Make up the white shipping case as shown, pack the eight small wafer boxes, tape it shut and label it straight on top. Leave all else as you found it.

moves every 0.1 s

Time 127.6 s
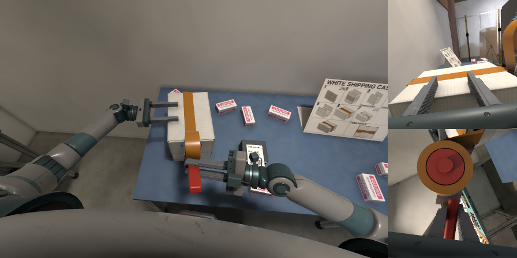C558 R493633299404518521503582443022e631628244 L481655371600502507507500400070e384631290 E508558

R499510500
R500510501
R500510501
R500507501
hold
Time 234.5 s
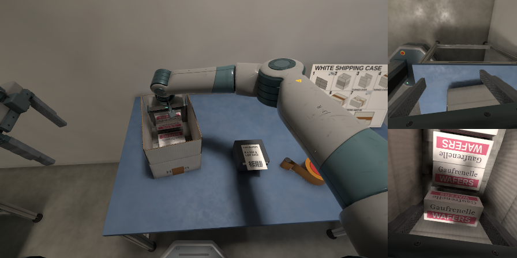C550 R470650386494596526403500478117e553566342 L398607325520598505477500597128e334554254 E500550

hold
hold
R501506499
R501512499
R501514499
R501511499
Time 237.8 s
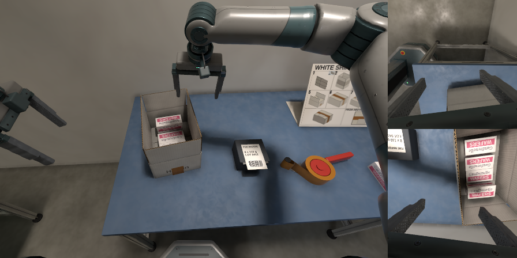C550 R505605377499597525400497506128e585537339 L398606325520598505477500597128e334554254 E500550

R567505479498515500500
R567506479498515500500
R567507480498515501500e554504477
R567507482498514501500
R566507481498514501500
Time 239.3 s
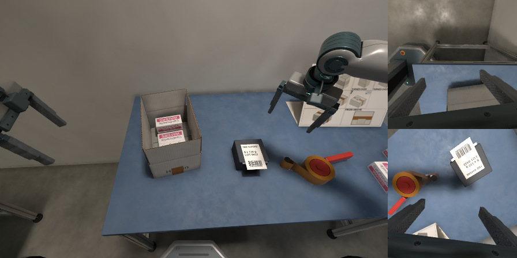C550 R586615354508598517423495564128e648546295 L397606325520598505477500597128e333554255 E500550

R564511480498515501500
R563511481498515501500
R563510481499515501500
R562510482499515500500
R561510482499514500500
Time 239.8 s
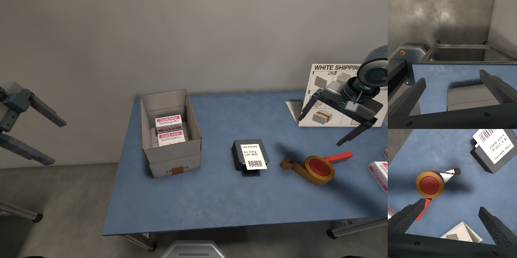C550 R609619348509599513437496577128e659550275 L397606325520598505477500597128e333554255 E500550

R562511482499514500500
R564512482499515501500
R565513482499515501500
R565514482498515501500
R565514482498515500500
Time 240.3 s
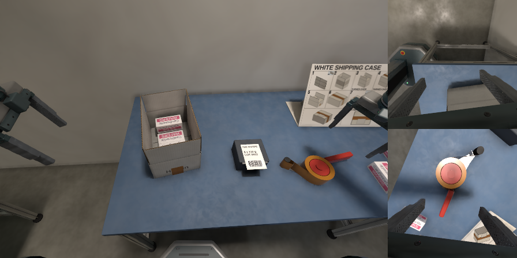C550 R635624341509599509454496589128e664553257 L397606325520598505477500597128e333554255 E500550

R564515482499515500500
R563517482499515500500
R562520481499515500500
R560522482499515500500
R559525482499515500500
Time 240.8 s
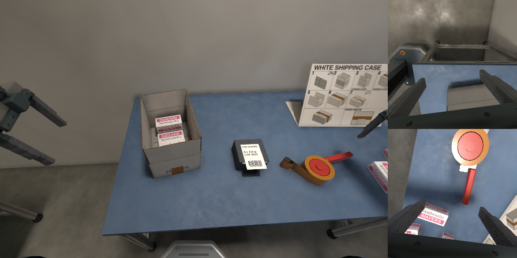C550 R664634333510599504477498597128e665554247 L397606325520598505477500597128e333554255 E500550

R558526483499515500500
R557528482499514500500
R557530482499514500500
R555529483499513500500
R539521488500510500500
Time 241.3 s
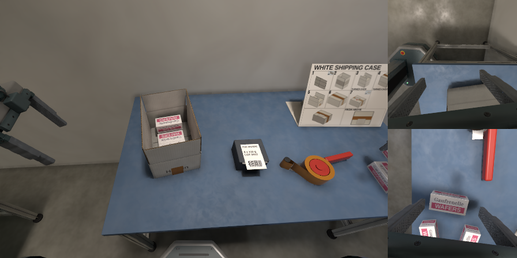C550 R687646326509600500497500600128e665555246 L397606325520598505477500597128e333554255 E500550

R521510493
hold
hold
hold
hold
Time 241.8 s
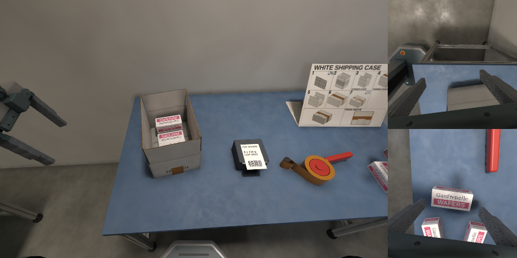C550 R691648325509600500500500600128e665555246 L397606325520598505477500597128e333554255 E500550

hold
hold
R499499500
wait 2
R501516501
R502533501500499500500
R502545500
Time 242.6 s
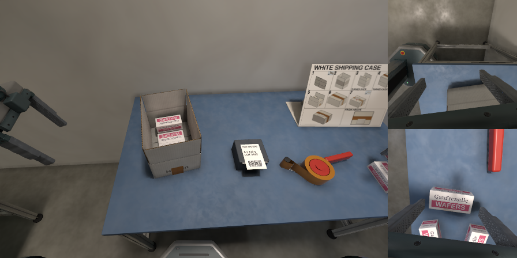C550 R691654326509600500499500600128e665556248 L397606325520598505477500597128e333554255 E500550

R500545500
R500536499
R499527499
R501518499501500500483
hold
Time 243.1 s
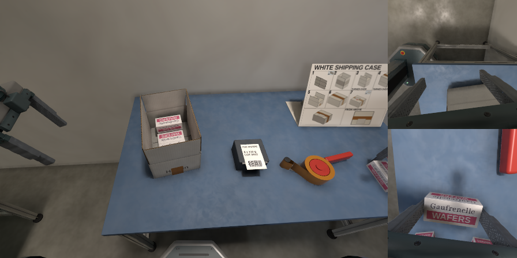C550 R691667326509600500499501600117e664560254 L397606325520598505477500597128e333554255 E500550

R499500499
hold
hold
hold
R500478499
R499456499
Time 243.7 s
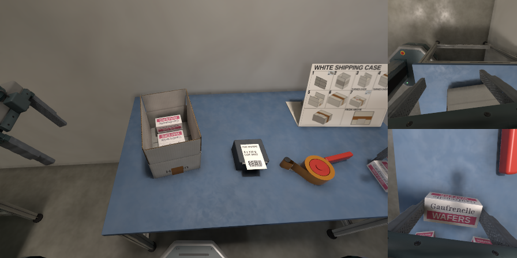C550 R691664326509600500499500600117e664560253 L397606325520598505477500597128e333554255 E500550

R495437500501496500500
R488434500500493500500
R477438502500489500500
R467443506500488500500
R457450508500487500500
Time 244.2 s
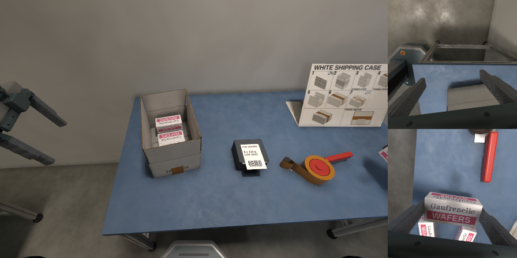C550 R685641327509600502489499599117e666554244 L397606325520598505477500597128e333554255 E500550

R449457510499487500500
R443465512499485500500
R440470514500484500500
R439475515500484501500
R438478514500484501500
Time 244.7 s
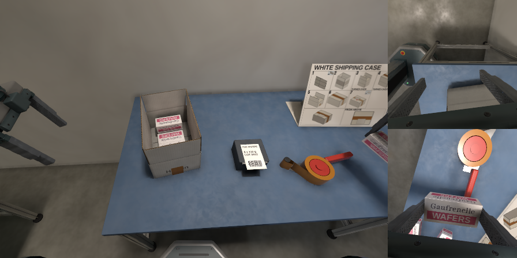C550 R660626333509600504466500594117e665553245 L397606325520598505477500597128e333554255 E500550

R438481514500484501500
R437483513500484500500e497499528
R436484513500484500500
R436485512500485500500
R436486512499485501500e492497537 Le499500501
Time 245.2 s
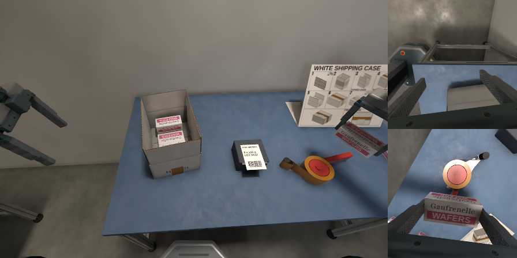C550 R634620339509599505446500584117e664554256 L397607325520598505477500597128e333554255 E500550

R435487512499485501500
R435486513500486501500
R435487513500486501500
R435488512500486501500e483496548 Le499500501
R434489512500486500500
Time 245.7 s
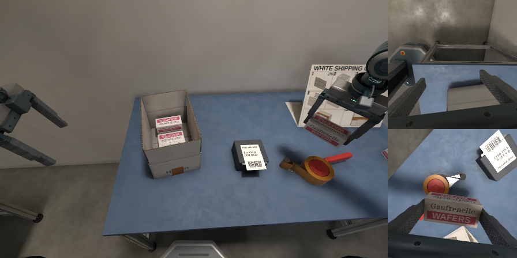C550 R610616344507600506431500573117e659553274 L397607325520598505477500597128e333554255 E500550

R433490511500486500500
R433490511500486500500e473494552
R435490512500486501500
R436490513500487501500
R436490513500487501500
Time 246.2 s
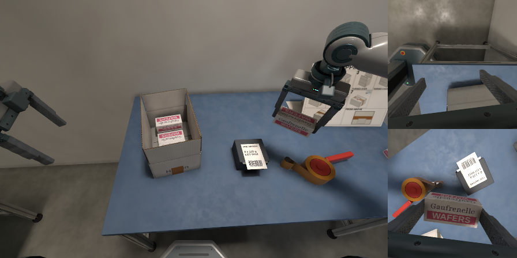C550 R580610349505600507417500556117e648549295 L397606325520598505477500597128e333554255 E500550

R436491514500487500500
R435491513501486500500
R434491513501486500500e455494548
R434491512501486501500
R434492512500486501500
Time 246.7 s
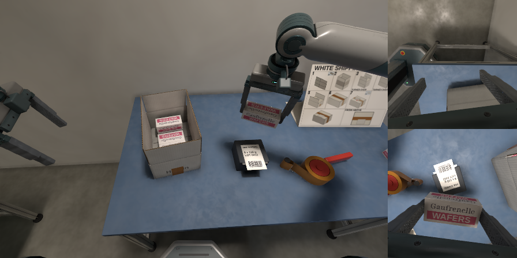C550 R553608355504600508408501539117e631548315 L397607325520598505477500597128e334554254 E500550

R435494512500486501500e447495540
R435494513500487501500
R436494513501487501500
R437492512501486501500
R437491511501486500500
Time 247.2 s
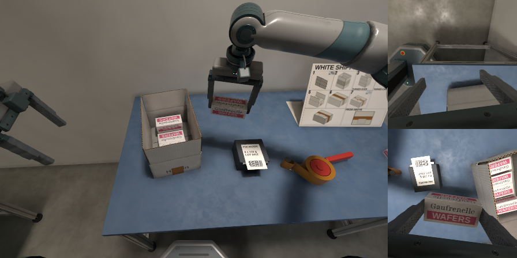C550 R526605361502600509402500520117e609545331 L398606325520598505477500597128e334554254 E500550

R436490511500486500500e441492525
R436491511500486500500
R436491511501486501500
R436492512501486501500
R436492513501485501500
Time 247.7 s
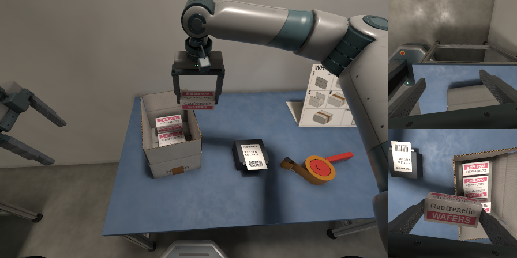C550 R499602366500600508400500499117e584543340 L398606325520598505477500597128e334554254 E500550

R436495513501486501500
R438500512501486501500
R444513510501487501500e444506505
R452527508501488500500
R470544505501491500500
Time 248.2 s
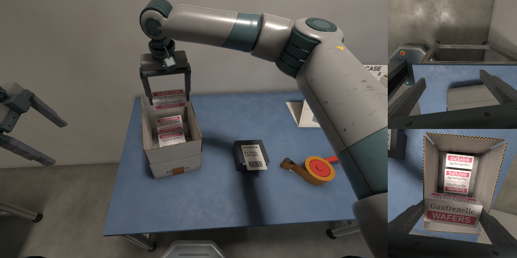C550 R475607371499600508402501480117e560545343 L398607325520598505477500597128e334554254 E500550

R486557502
R497565500
R501566498
R502565498e498539498
R501561498
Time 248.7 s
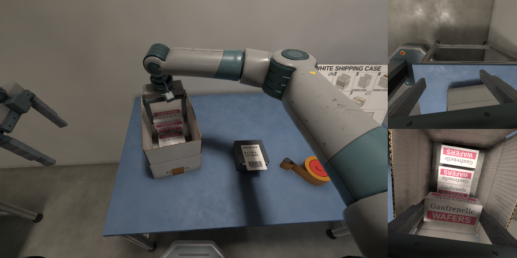C550 R473634371499600509403500478117e556560343 L398607325520598505477500597128e334554254 E500550

R501543499
R501522499
hold
hold
hold
hold
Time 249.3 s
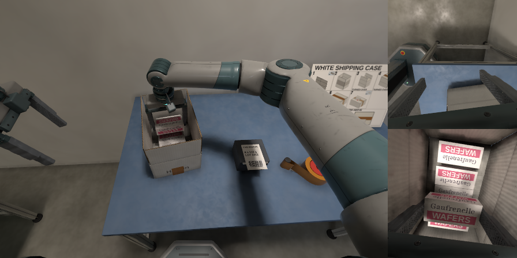C550 R473642371498600509403500478117e556566342 L398606325520598505477500597128e334554254 E500550

hold
hold
R503498498
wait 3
R501499499
hold
hold
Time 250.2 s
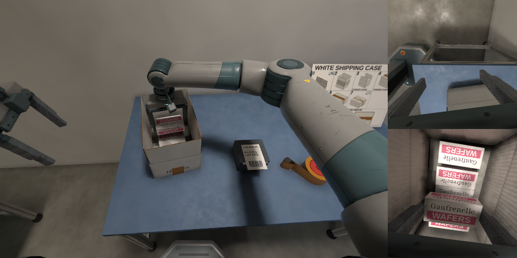C550 R474642371498600509403500478117e556566342 L398606325520598505477500597128e334554254 E500550

R501514498
R501528498
R501535498
R500531499e496517497
R500521498
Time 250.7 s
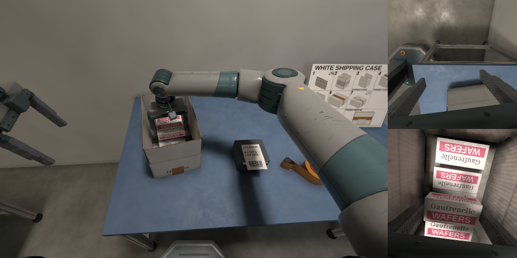C550 R474651371499600509403500478117e556572341 L398606325520598505477500597128e334554254 E500550

R500513499
hold
hold
hold
hold
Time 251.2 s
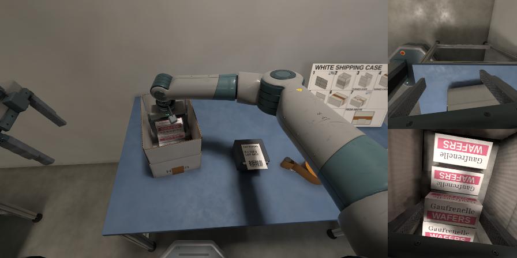C550 R473654371498599510403500478117e555573341 L398606325520598505477500597128e334554255 E500550

R502503497499500500514
hold
R501501498
hold
hold
hold
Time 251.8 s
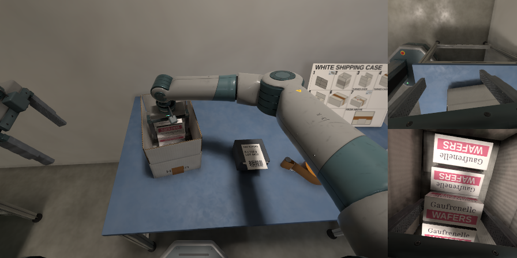C550 R473655371498600509403500478128e555573341 L398606325520598505477500597128e334554255 E500550

R501476499
R501454500
R501436500e503463505
R502434498
R501434498
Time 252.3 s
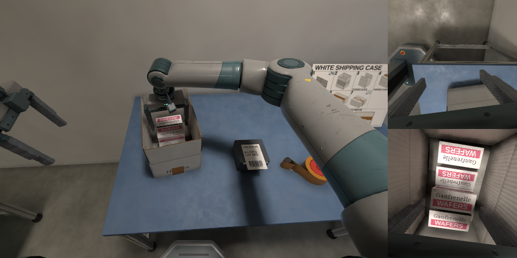C550 R473641371498600509403500478128e557564342 L398606325520598505477500597128e334554254 E500550

R501435498
R501435499
R505436498e502462500
R520444496499501500500 Le500501502
R537455494
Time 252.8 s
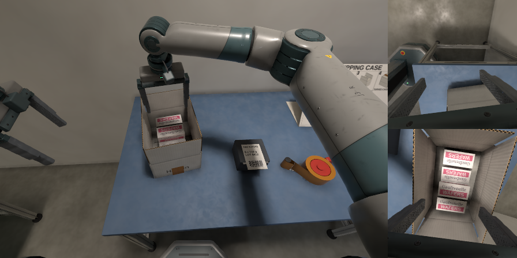C550 R475612371498600509402500478128e559548343 L398606325520598505477500597128e334554255 E500550

R552469493499502500500
R561482492499502500500
R566493492499502500500
R568499492499502500500
R568504492499503499500
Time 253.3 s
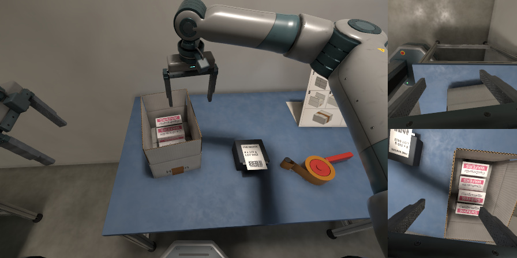C550 R498605368498600509402499480128e582545340 L398606325520598505477500597128e334554254 E500550

R567505492
R566506493498502499500e556505481
R566505494498502500500
R566505494498502500500
R566506494499502500500
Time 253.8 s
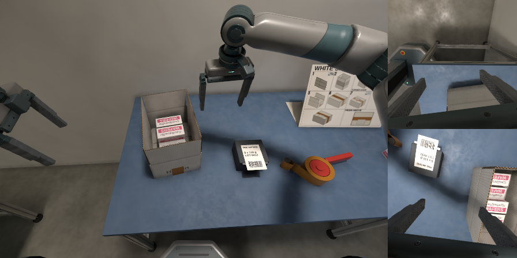C550 R526608366498600507401499484128e607548332 L398607325520598505477500597128e334554254 E500550

R567506493499502499500
R567506493499503499500
R567505493e547503466
R567505493499503500500
R567505493
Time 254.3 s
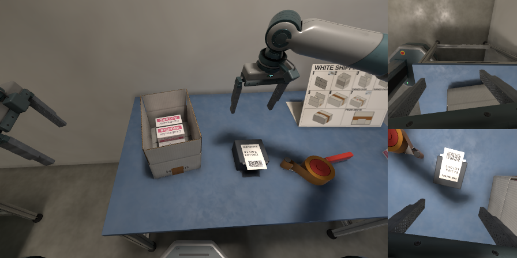C550 R553609364499600506401500487128e628549318 L397606325520598505477500597128e333554254 E500550

R566505494499502500500
R565506494499502499500
R565507494499503499500e534503462
R565507493
R566508493499502500500
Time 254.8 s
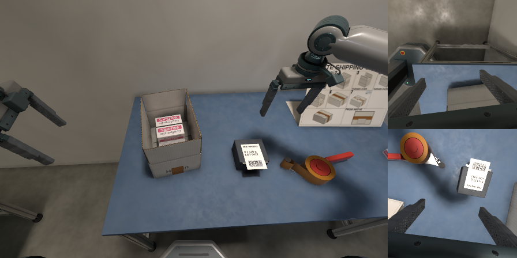C550 R580612362499600505400499490128e644552302 L397606325520598505477500597128e333554255 E500550

R566510492499502500500
R566511493
R565511493500503499500
R564512493
R564512494500503499500e516501469
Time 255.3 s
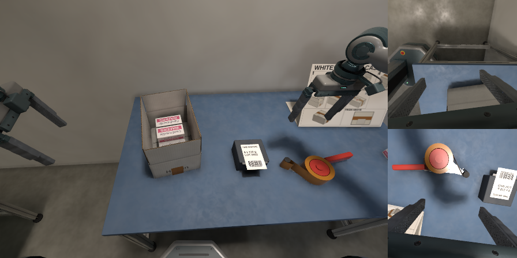C550 R607617359499600504400499493128e654554285 L397606325520598505477500597128e333554255 E500550

R565513494
R566513494499502499500
R567512493499502499500
R566512492499503499500
R565512491
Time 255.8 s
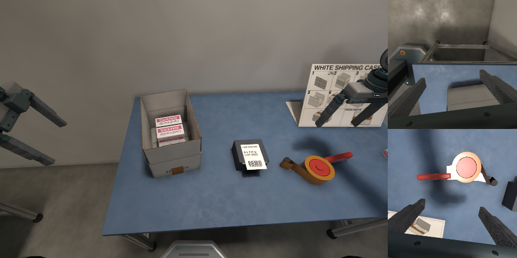C550 R634623357499600502400499496128e659555274 L397606325520598505477500597128e333554255 E500550

R563513491500503499500
R562514492
R561516493500502499500
R561518493500502499500e502501496
R561521493499503499500
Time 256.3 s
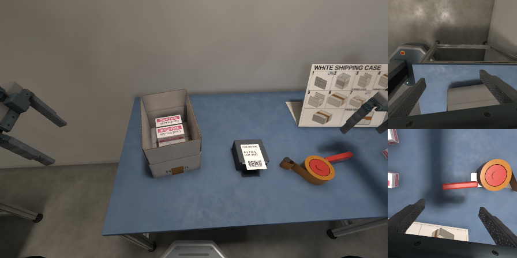C550 R660630354499600502400499499128e661556268 L397606325520598505477500597128e333554255 E500550

R560523493
R559526493500502499500
R559529493500502499500
R559530493500502499500
R554529492500502499500
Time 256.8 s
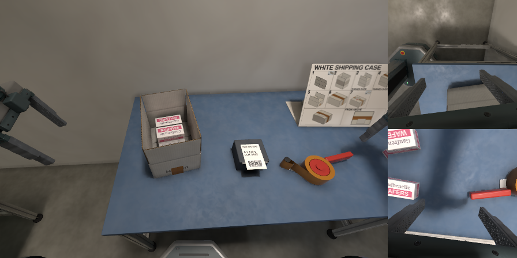C550 R685641352499600501400499502128e660559271 L397606325520598505477500597128e333554255 E500550

R538521494500502499500
R520511496
hold
hold
hold
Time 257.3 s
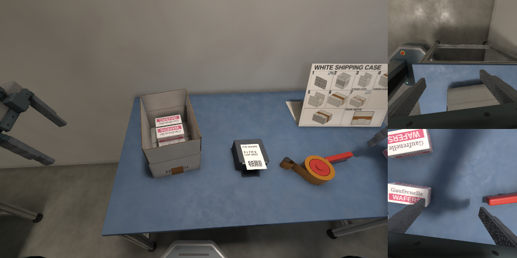C550 R695646350500600501400500504128e658562275 L397606325520598505477500597128e333554255 E500550

hold
hold
hold
R498499500
hold
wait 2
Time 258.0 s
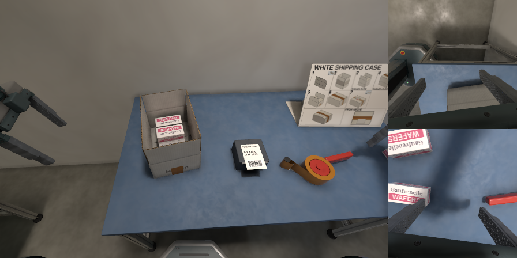C550 R694646351500600501400500504128e658562275 L397606325520598505477500597128e333554255 E500550

hold
B500496500
B500484500
B500468500
B500454501
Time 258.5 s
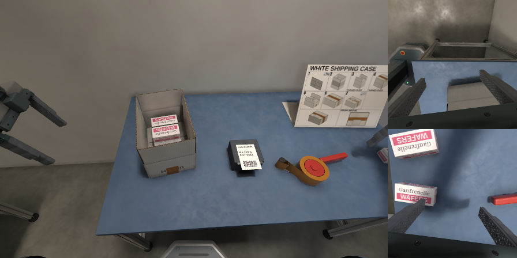C550 R695645351501600501400501504128e658562275 L398607325521598505477500597128e333554255 E500550

B500447501
B500446500
B500453500
B500466501
R494494499 B500483501
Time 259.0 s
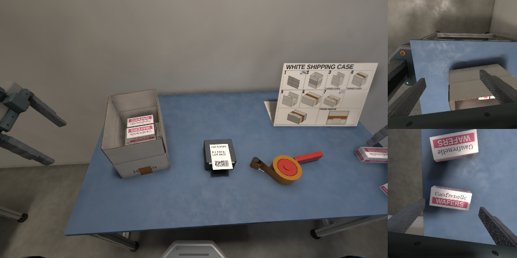C550 R693647351499600501400499504128e655562275 L396606325519598505477500597128e330554255 E500550

hold
hold
hold
hold
hold
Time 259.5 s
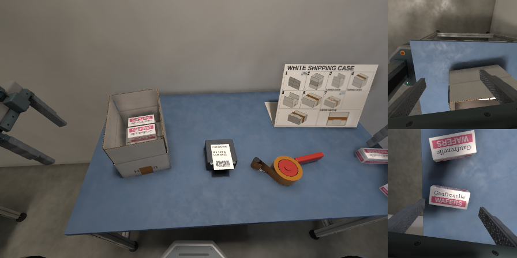C550 R694646351500600501400500504128e658562275 L397606325520598505477500597128e333554255 E500550

hold
hold
hold
hold
hold
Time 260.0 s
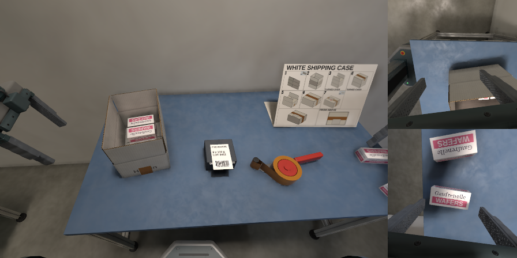C550 R694646351500600501400500504128e658562275 L397606325520598505477500597128e333554255 E500550

hold
R503518497
R506537496
R506549495
R505547497
